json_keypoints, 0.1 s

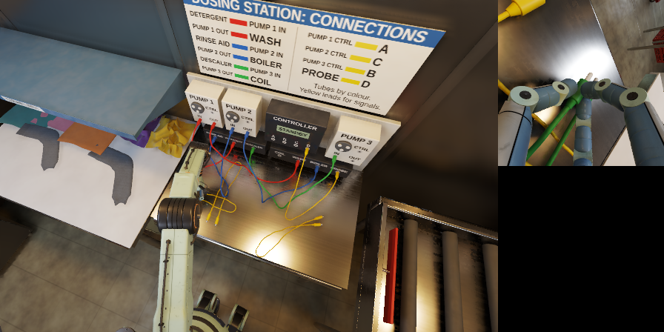R 413 251 931, -69 -2 -73, -42 83 38, 9, tips 0 -13 146, 7 4 144, -12 10 147. Base. Camera 199 -141 1909, 44 20 -88, 38 -93 -2
{"arm": {"points": [495.4, 253.4, 1018.2, 419.0, 239.5, 925.7, 406.9, 263.3, 936.6], "thumb": [0.0, -13.2, 146.5], "index": [7.5, 4.1, 143.7], "middle": [-11.5, 10.3, 146.6]}, "base": [0.0, 0.0, 0.000]}

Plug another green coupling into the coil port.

{"arm": {"points": [494.1, 245.0, 1026.4, 417.1, 249.3, 933.9, 410.9, 266.5, 942.0], "thumb": [0.0, -9.0, 144.3], "index": [7.5, 5.1, 143.7], "middle": [-7.4, 4.3, 143.3]}}
